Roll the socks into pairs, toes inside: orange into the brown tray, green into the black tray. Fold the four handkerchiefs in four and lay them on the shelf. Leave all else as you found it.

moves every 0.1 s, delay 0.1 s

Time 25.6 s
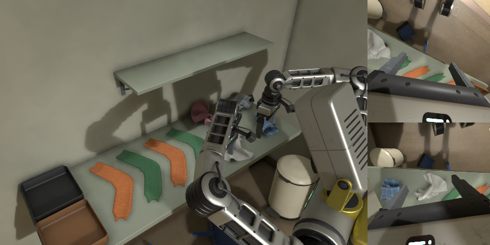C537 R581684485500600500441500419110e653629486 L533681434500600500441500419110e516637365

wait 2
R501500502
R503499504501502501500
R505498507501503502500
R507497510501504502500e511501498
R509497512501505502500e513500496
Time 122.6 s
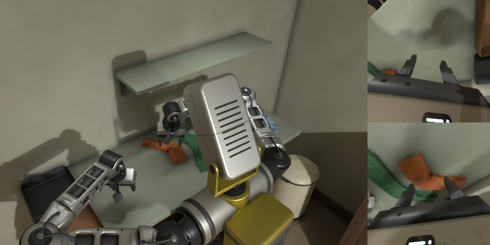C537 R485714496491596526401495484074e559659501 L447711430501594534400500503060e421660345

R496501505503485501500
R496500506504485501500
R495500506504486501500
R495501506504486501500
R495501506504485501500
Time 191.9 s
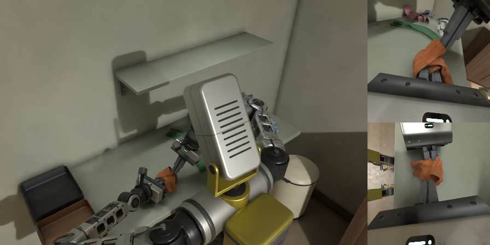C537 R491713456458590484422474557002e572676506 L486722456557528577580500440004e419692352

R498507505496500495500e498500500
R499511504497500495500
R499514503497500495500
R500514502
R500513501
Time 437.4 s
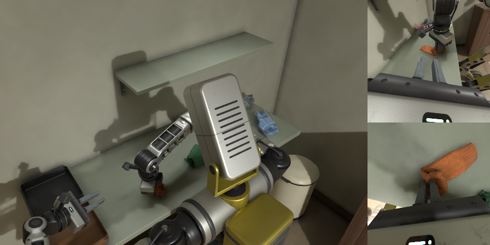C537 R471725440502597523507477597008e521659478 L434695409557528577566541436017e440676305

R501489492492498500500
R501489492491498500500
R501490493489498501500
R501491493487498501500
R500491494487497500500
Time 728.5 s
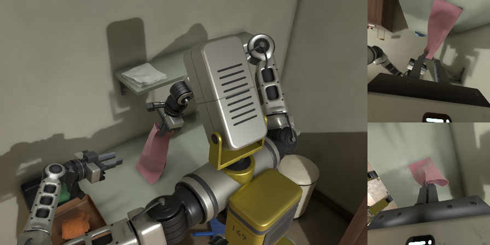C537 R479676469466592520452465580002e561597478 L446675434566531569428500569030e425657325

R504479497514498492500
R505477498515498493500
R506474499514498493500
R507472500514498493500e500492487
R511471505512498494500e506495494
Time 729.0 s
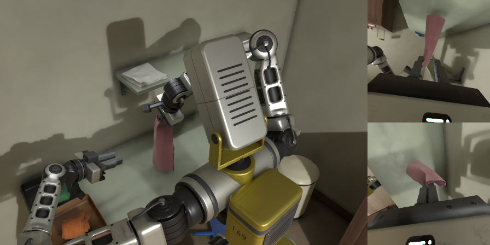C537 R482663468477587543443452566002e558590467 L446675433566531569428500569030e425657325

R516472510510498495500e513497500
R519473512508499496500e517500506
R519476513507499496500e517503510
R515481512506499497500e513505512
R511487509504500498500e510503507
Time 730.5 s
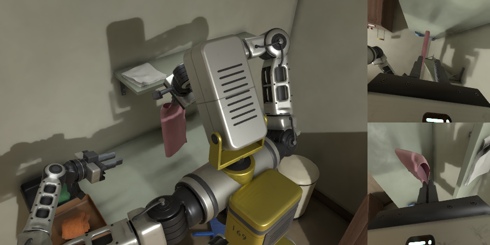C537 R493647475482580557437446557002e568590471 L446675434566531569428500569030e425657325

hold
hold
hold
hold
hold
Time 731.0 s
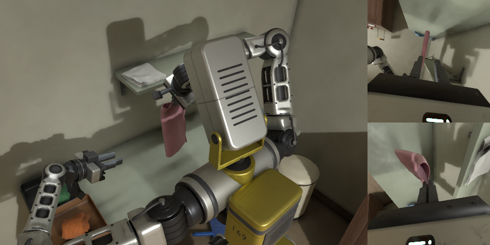C537 R493647475482580557437446557002e568590471 L446675434566531569428500569030e425657325

hold
hold
hold
hold
hold
hold
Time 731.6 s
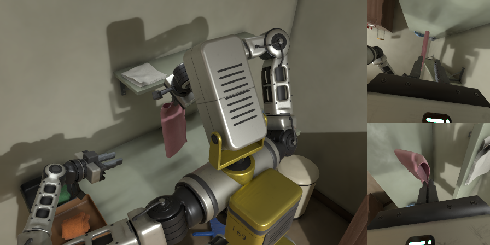C537 R493647475482580557437446557002e568590471 L446675434566531569428500569030e425657325

hold
hold
R505497504501500501500
R510494509
R516490513501499501500e520508513
R520487516502499501500e524511516
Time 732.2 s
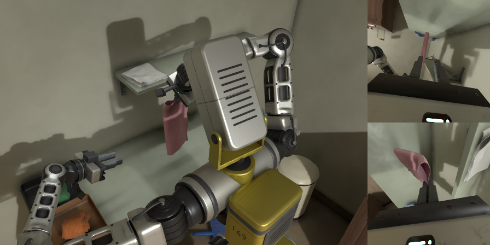C537 R497644479481579558438445555002e574592474 L446675433566531569428500569030e425657325

R522486517503499502500
R521484516504499502500e527511511
R520483517504499502500e524515513
R519483518503499502500
R517482519504499503500
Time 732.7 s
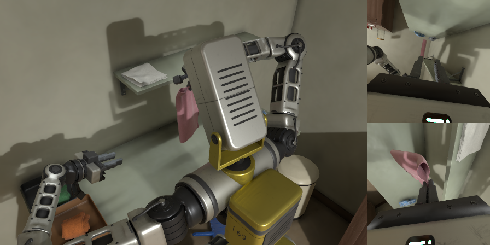C537 R508636489476575562439439551002e588599481 L446675434566531569428500569030e425657325

R514480520505499503500
R510481523505499503500
R505482526505499504500
R496487527505498504500
R487493527505498503500
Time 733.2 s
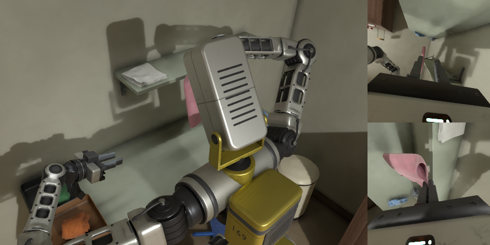C537 R511625503469567568443430543002e596604484 L446675434566531569428500569030e425657325

R483496527504499502500
R482497526503499502500e491500504
R482497525503499503500e490500503
R482496525e488501504
R481495525502499502500e486500504
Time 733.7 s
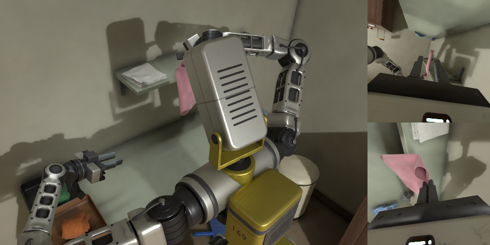C537 R502624516466563570444426539002e590605486 L446675434566531569428500569030e425657325

R481492524502499502500
R482489523502499501500
R483488523502499501500
R483485522503500502500
R484483521503500502500
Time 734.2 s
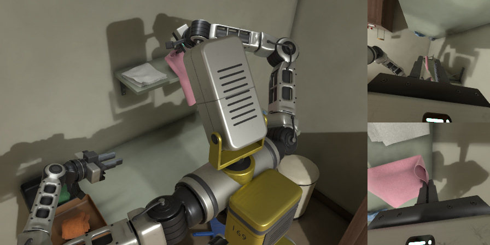C537 R491618529464559572446424536002e581604488 L446675434566531569428500569030e425657325

R485479518502499502500
R487477516502499502500
R490474514
R492474512
R494478508
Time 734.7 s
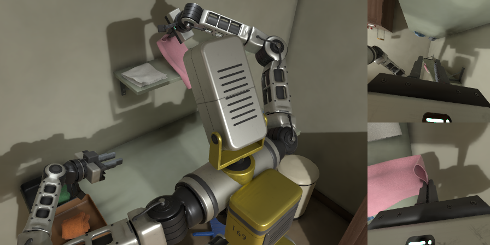C537 R485605538462557573447422534002e571602486 L446675434566531569428500569030e425657325

R496483504
R499491502
R500497500
hold
R500500500
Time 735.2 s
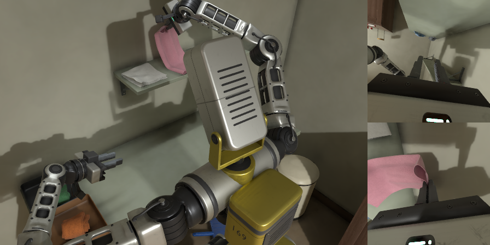C537 R484600539462557573447422533002e568601484 L446675434566531569428500569030e425657325

hold
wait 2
R501498501499500501500
R502496503499500502500
R504495504498500503500
R505493505497500504500
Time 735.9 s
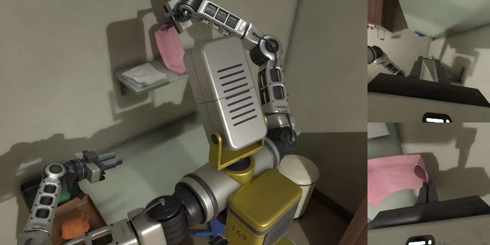C537 R485599540460557572450421535002e568602485 L446675434566531569428500569030e425657325

R505492506497500504500
R505493506497500504500
R503494505498500503500
R502495503499500502500
R501497501499500501500
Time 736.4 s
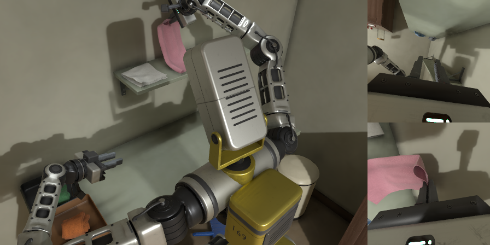C537 R487595543457558569454420539002e568602485 L446675434566531569428500569030e425657325

hold
hold
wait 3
R499505501501499500500
R498510501501498500500
R498515501501497499500
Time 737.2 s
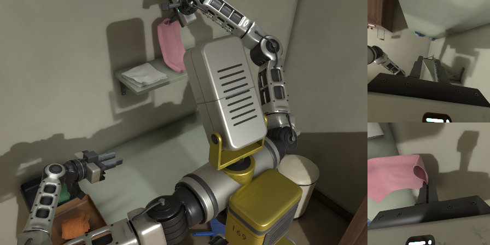C537 R486597543456558569454420538002e569603486 L446675434566531569428500569030e425657325

R497519500502496498500
R497521500502495497500
R497520499502495497500e510504504
R498520498502495497500
R500520496502495496500
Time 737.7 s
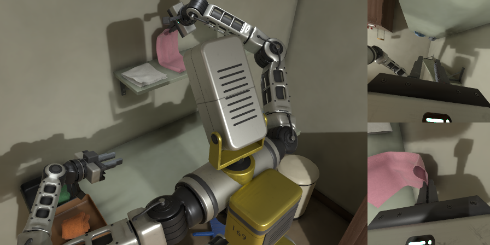C537 R485607543453557567447421531002e575606489 L446675434566531569428500569030e425657325

R502520496502494496500
R504519495501494496500
R508517492499495496500
R511515489499497496500
R513513488499498496500
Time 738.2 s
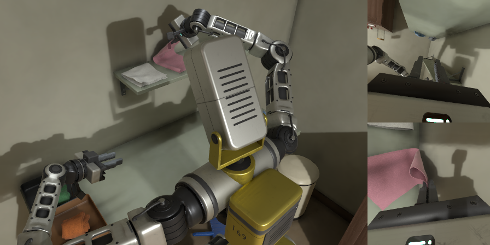C537 R488617540451560563439424524002e582610492 L446675434566531569428500569030e425657325

R513513488498499496500
R513512488498500497500
R513512489499500497500
R513514490498500497500
R511515491498501498500
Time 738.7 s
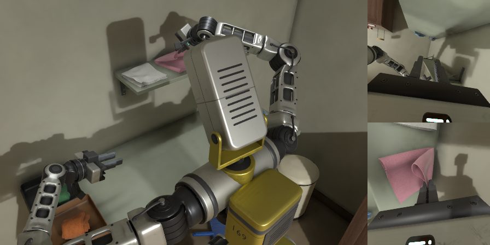C537 R495624533454564562434429525002e589612492 L446675434566531569428500569030e425657325

R509512493499501498500
R506509495
R503505497499500499500
hold
hold
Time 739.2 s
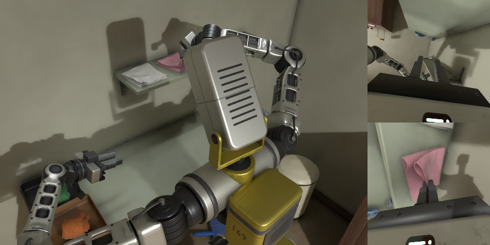C537 R499630530456566561433431527002e592613492 L446675434566531569428500569030e425657325

hold
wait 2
R501501499
R502504498500501499500
R503506497
R504508496499501499500
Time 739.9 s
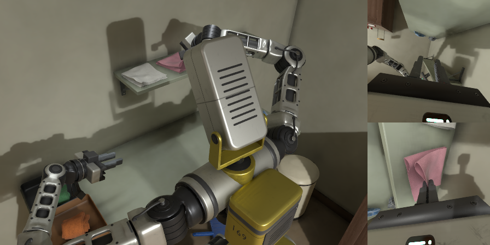C537 R499631529457567561432432528002e592614492 L446675434566531569428500569030e425657325

R504507497498500500500
R502506499
hold
hold
R500501500499500500500
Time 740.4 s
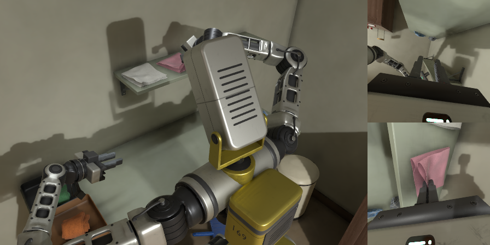C537 R500633529457568560433432529002e594615493 L446675434566531569428500569030e425657325

hold
hold
R499500500500500500510
R498498501500500500512
R497497501e497494497
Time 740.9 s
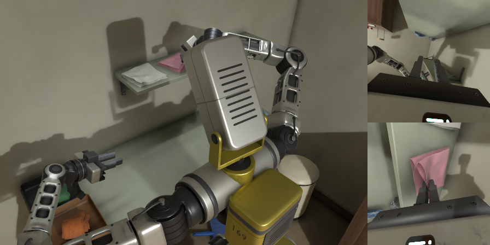C537 R500633529456567560433431529014e593615493 L446675434566531569428500569030e425657325

R498497501e497494497
R499497501e498498499
R500499500
R504499496
R509497492
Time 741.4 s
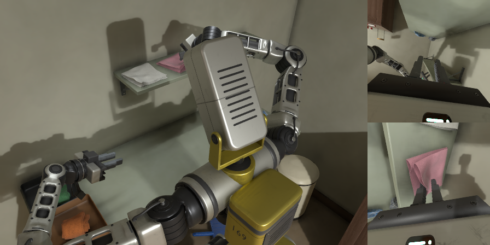C537 R500632528457568560433432529014e593614492 L446675434566531569428500569030e425657325

R512495490
R512494490
R511493491
R511492491
R511490491
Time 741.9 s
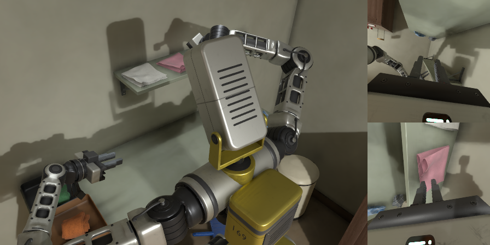C537 R507628523457568560433432529014e599614490 L446675434566531569428500569030e425657325

R512488491
R512486491
R510487491
R506491494
hold
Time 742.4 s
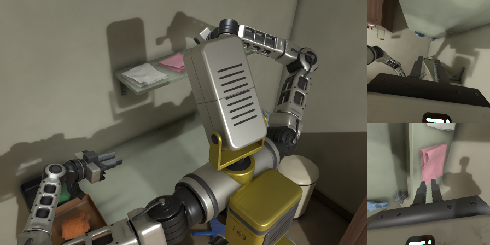C537 R512622519457568560433432529014e602613489 L446675434566531569428500569030e425657325

hold
hold
R495500500499500500500
R490501501497500501500
R484501501495501502500
R480502500494501503500
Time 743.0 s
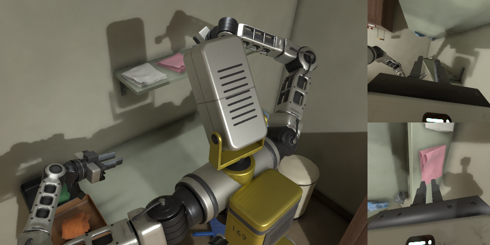C537 R508622519456570557434432532014e599612489 L446675434566531569428500569030e425657325

R478503500493500503500
R479505500492500504500e485495502
R480507501490500504500
R482510501489500504500
R486514500491500503500
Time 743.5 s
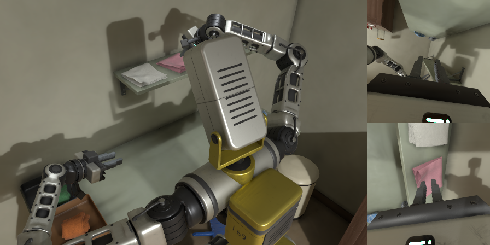C537 R498625519452575546438434543014e590611491 L446675433566531569428500569030e425657325

R490516498494500502500
R494515497
R498511497
R500506498
R500502500
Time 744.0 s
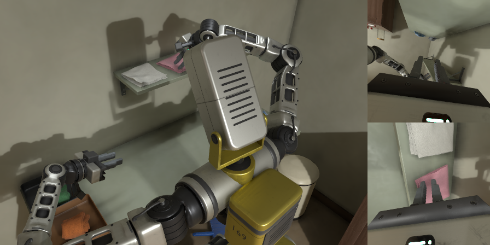C537 R494632518450577540440436548014e589613493 L446675434566531569428500569030e425657325

hold
hold
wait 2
R500501500
R500502500
hold
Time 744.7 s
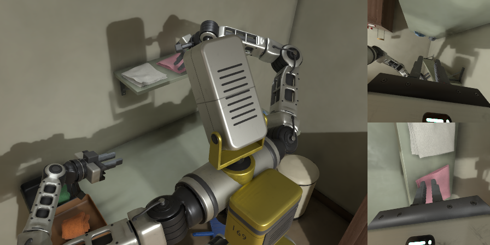C537 R494633518450577540440436548014e589613493 L446675434566531569428500569030e425657325

hold
R500501500
hold
R500501500
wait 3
R500495500
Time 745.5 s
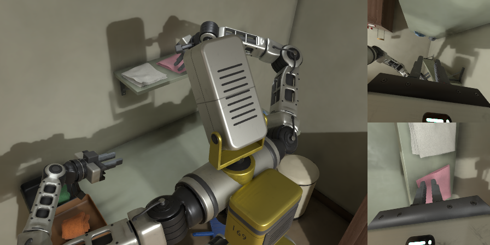C537 R494633518450577540440436548014e589613493 L446675434566531569428500569030e425657325

R501489499500500501500
R504482498
R508479498500501501500
R514482497501502501500
R520488496501503501500
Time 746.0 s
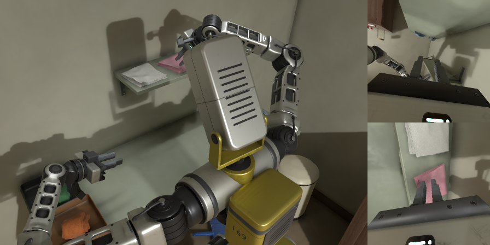C537 R496625517450576541441435548014e591611491 L446675434566531569428500569030e425657325

R524492495501504501500
R524495495501505501500
R519498496501504501500
R514499498
R507500499500501500500
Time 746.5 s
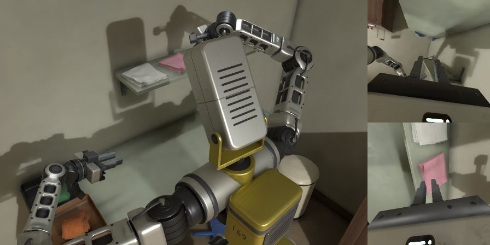C537 R509622515451574546446433551014e600614490 L446675434566531569428500569030e425657325

R502500500
R500500500
hold
R501500499
R510501497500501499500
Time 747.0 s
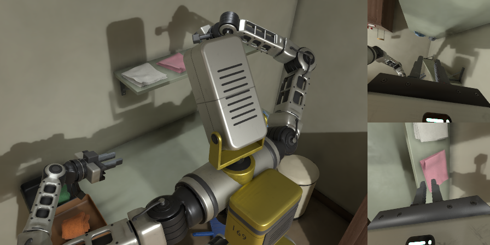C537 R509622515451574546446433551014e600614490 L446675434566531569428500569030e425657325

R521501495499502499503
R534503492498503499500e524510494
R544506490497504497500e529514492
R548508493497504496500
R548511497496503496503
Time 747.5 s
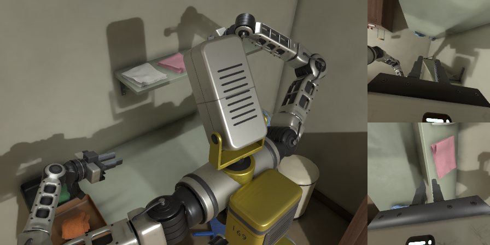C537 R529624511457577546447437557017e613621487 L446675433566531569428500569030e425657325

R547515502495503496500
R545519507495503496500
R543523510495503496500
R541527511495503495505
R539530511495503495500
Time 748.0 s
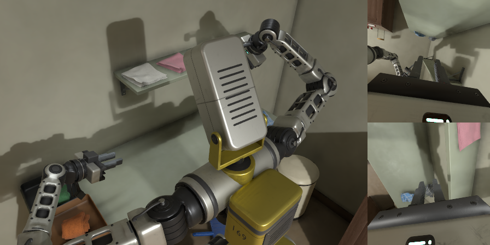C537 R553635515465584541446446565025e625638485 L446675434566531569428500569030e425657325

R537531512495503495500
R535532512495502495500
R534533512495502496503
R533535512494502496500
R532535512494502495500
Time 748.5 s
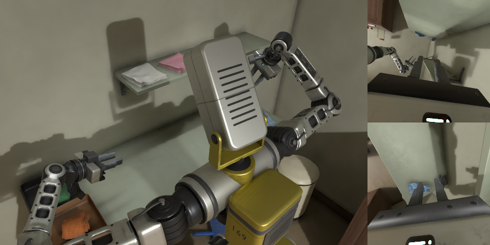C537 R573654522474590533445457572028e632656480 L446675434566531569428500569030e425657325

R531536512495502495500e510520485
R530537512495502496504e511515482
R530537512495502496500e511509482
R529537511495501496500e511503482
R529537510494502496500
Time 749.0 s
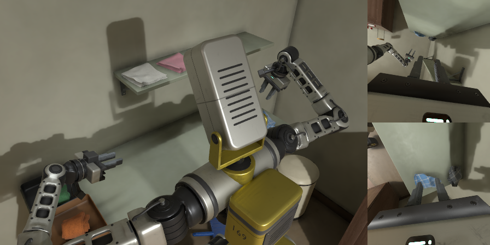C537 R591677529483596523444471578032e638663470 L446675434566531569428500569030e425657325

R529537509494502496504
R528539509495501496500
R527540509495501496500
R526541508494502495500e502503495
R524541507494502495503e500503499
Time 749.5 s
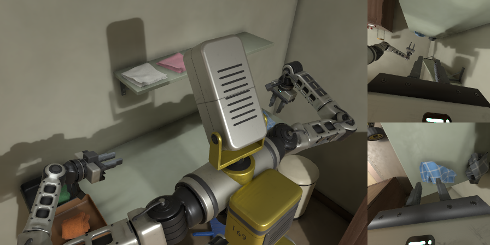C537 R605697534491599513445484582036e641665465 L446675434566531569428500569030e425657325

R522541507495501496500
R521541507495501496500
R517534505496501497500
R511523503497500498500
R506512502
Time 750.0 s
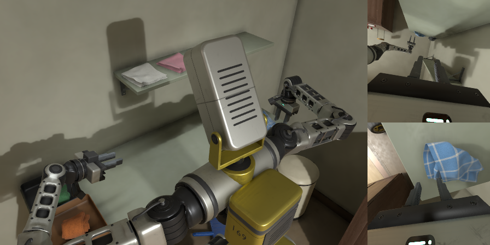C537 R615716537497600505445495583039e640663466 L446675434566531569428500569030e425657325

hold
hold
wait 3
R499499500
hold
hold
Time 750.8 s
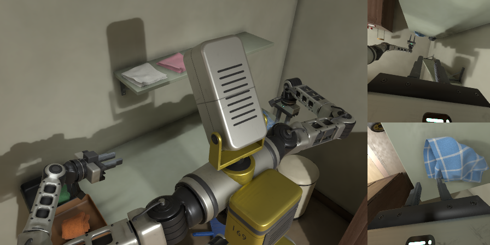C537 R615717537497600505445495583039e640663467 L446675434566531569428500569030e425657325

hold
R500500500500504500500
R500500500499509500500e499502501
R500500500499513500500
R500500501499516500500
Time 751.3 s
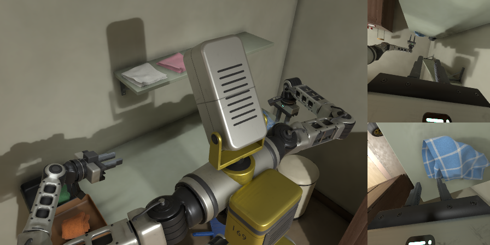C537 R615717537498600504456496589039e640663467 L446675434566531569428500569030e425657325

R501500501499518500500
R501500500499518500500
R500500500499517500500e499503501
R500500500499517500500
R501501501499518500500
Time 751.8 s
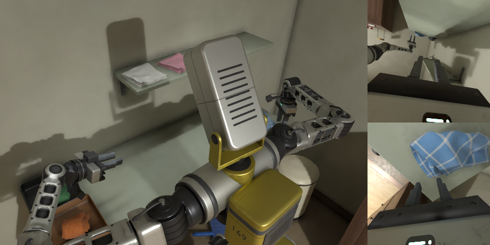C537 R616717538499600502488497599039e639664468 L446675434566531569428500569030e425657325

R501501501499518501500
R500501500499518501500
R500501500500518500500
R500501501500517500500
R501501501499517500500
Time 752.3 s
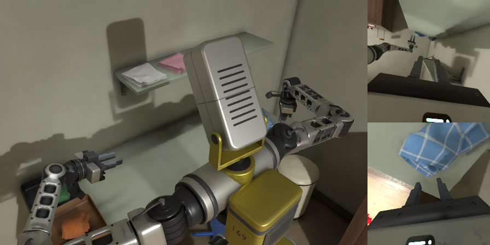C537 R616718538499600502523499597039e639663469 L446675434566531569428500569030e425657325

R500501500499517500500e498503503
R500501500499518500500
R500501501499518500500
R501502501499517500500
R500502501499517501500
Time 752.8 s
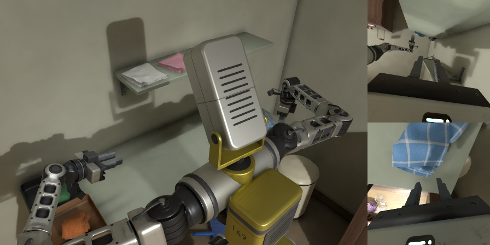C537 R616719538499600500557501582039e639663470 L446675434566531569428500569030e425657325

R500503500499518501500
R500504500499518500500
R500506501499516500500
R500510501500512500500
R500513501500507500500
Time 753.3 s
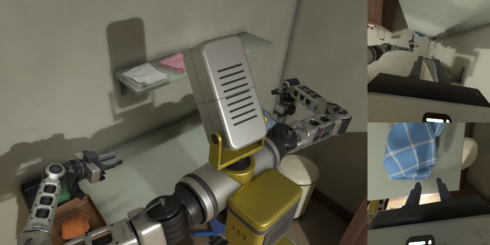C537 R616722539498600499578502562039e638662471 L446675434566531569428500569030e425657325

R500514501e498504503
R500514501e498504503
R500511500e499499503
R500508500e500495501
R500504500
